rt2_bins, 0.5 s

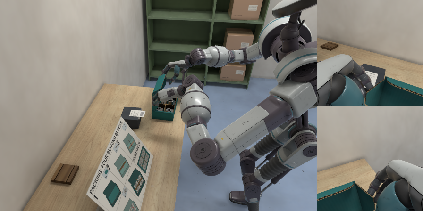R 660 -294 159, 39 48 -79, 78 -62 1, 37, tips 21 29 153, 30 88 152, 6 85 154. L 668 -59 163, 34 -50 -80, -83 -55 0, 39, tips 21 -28 152, 30 -90 153, 6 -85 154. Base. Camera 493 1080 1018, 13 -78 -61, -99 -16 -1

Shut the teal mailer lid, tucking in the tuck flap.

0 156 91 132 128 128 203 168 127 129 129 128 126 130 128 127 129 159 162 131 126 128 54 169 128 127 129 128 132 130 128 128 128 128 128 128
